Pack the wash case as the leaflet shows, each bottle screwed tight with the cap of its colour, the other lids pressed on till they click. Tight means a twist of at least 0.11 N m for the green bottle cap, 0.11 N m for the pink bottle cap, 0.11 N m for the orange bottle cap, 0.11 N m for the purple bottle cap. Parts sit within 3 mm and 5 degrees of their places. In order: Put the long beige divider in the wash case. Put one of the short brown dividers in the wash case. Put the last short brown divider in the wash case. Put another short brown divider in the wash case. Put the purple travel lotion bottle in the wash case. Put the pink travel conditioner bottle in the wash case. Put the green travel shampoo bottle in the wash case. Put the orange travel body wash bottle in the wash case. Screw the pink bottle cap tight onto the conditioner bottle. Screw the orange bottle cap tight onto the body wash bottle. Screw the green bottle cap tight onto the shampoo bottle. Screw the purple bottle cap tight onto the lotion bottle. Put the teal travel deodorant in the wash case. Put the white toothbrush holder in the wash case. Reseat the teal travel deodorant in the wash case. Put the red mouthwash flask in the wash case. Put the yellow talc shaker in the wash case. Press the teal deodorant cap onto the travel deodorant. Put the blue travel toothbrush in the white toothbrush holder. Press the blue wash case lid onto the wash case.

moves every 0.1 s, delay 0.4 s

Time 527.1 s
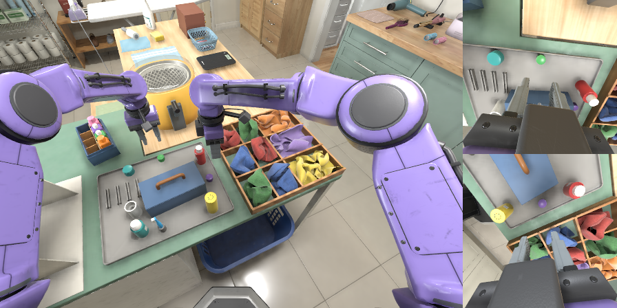C552 R488629351501600500481501598039e552548301 L431642374500600500594500535038e429545300 E500552

R490547503501488500500 L499523505
R493538501501491500500 L499519504500498500500
R496529501501493500500 L499514503
R498517500
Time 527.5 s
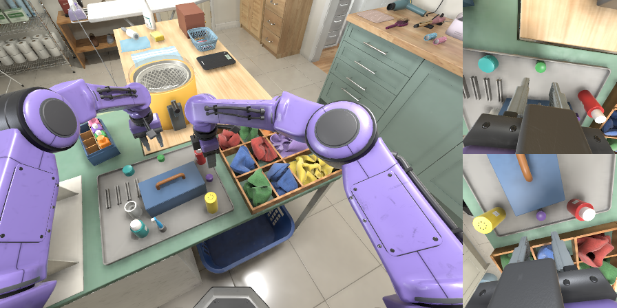C552 R483645353500600500464500593039e545560303 L430652375500600500593500537038e429553303 E500552

L500503501
L500501500
R501500500500500500500
hold
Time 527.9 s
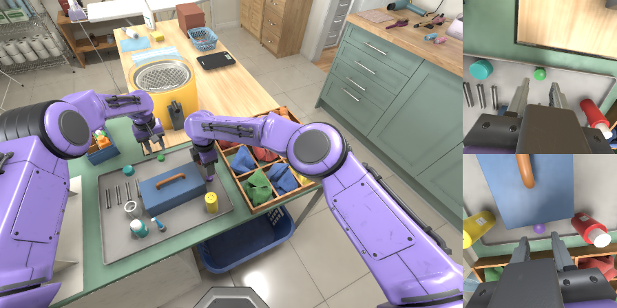C552 R481658353500600500454500589039e540570303 L430659377500600500592500539038e430560305 E500552

hold
R500501500 L500500500
R500502500e502505501 L500502500
R500504500 L500504500
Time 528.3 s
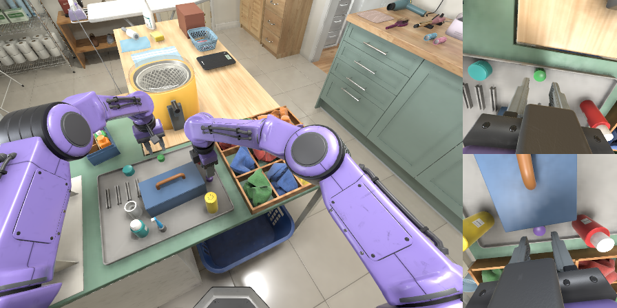C552 R481659354500600501453500588039e539572303 L429659377500600500592500539038e430561305 E500552

R501505500 L500506500
R501506500 L500506500
R501507499 L500507500
R500507499 L500507500
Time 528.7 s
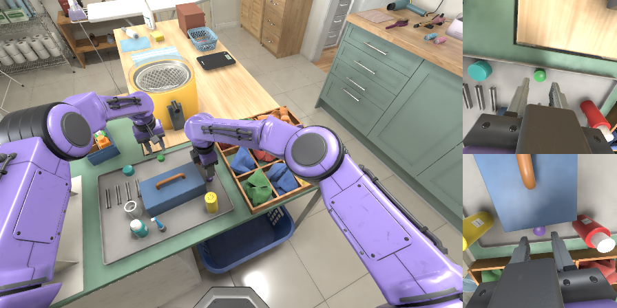C552 R481660354500600500453500588039e539572303 L429660377500600500592500539038e430561305 E500552

R500507499 L501507500
R500507499 L501507500
R500507499 L501507500
R501508500 L500507500
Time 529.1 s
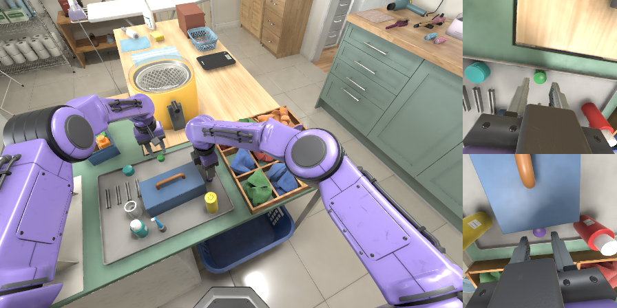C552 R481662353500600500453500588039e539574303 L429662377500600500592500539038e430563305 E500552

R501507500 L500507500
R501507500 L499507500
R500506500 L500507500
R500507500 L500507500
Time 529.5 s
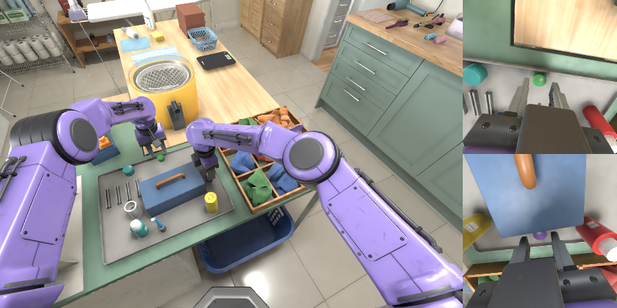C552 R481664353500600500453500588039e539576303 L430665377500600500592500539038e430565306 E500552

R500507500 L500507500
R500508500 L500506500
R500507500 L501507500
R500507500 L501507500
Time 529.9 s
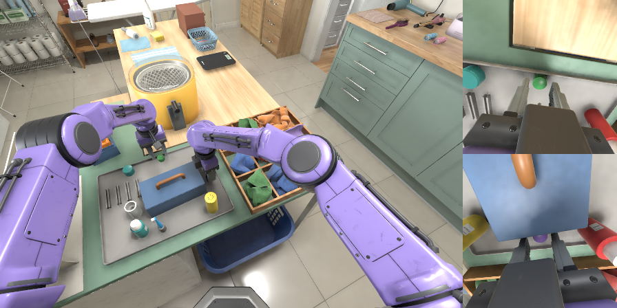C552 R481667353500600500453500588039e538577302 L429667377500600500592500539038e431567306 E500552

R500506499 L500507499
R499507499 L500507500
R499507500 L500507500
R500507500 L500507500
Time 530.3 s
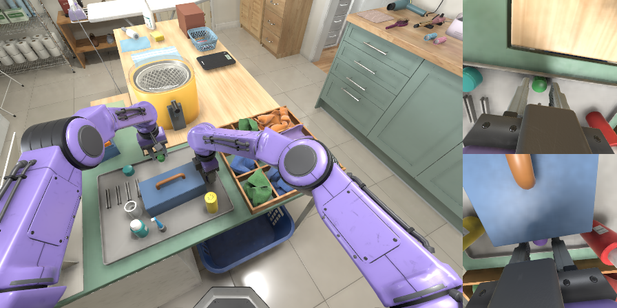C552 R481669353500600500453500588039e538580302 L430670377500600500592500539038e431569306 E500552

R500506500 L501507499
R500498500 L500500500
hold
hold
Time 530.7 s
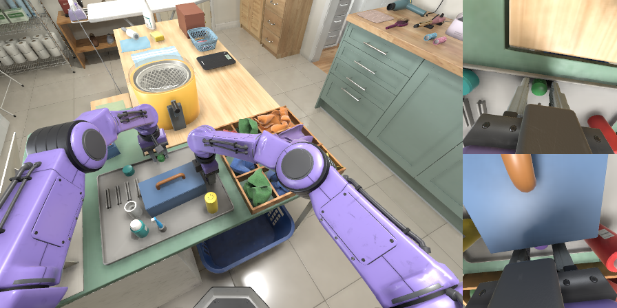C552 R481672353500600500453500588039e536582301 L429672377500600500592500539038e431572307 E500552

R500499500
L500500499
hold
L500500499500499500500
